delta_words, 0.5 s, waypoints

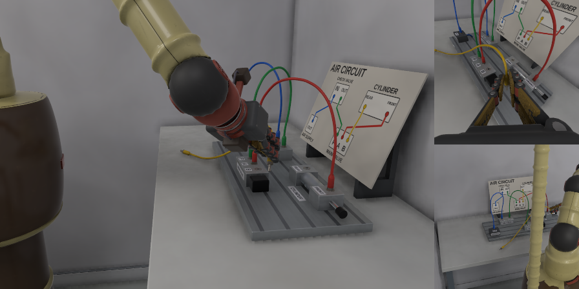R 105 216 678, 47 55 69, 87 -16 -47, 11. Camera 1138, 0 29 96, 100 0 0

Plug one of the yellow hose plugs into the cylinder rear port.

R right 63 down 9 away 60 tipaway 20 cw 9 tipright 7 close 11
